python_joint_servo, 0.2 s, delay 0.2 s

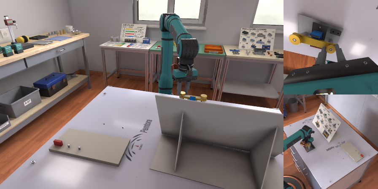R joints -21 -12 111 0 80 169, 504 167 89, 0 0 -100, 53 -85 0, 29. Base. Camera 1367 232 520, -84 -28 -47, -31 95 0
arm.servo_j([-0.358, -0.204, 1.940, 0.002, 1.405, 2.946])
arm.gripper.move(0.029)
base.move(0.000, 0.000, 0.000)

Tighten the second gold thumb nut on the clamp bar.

arm.gripper.move(0.044)
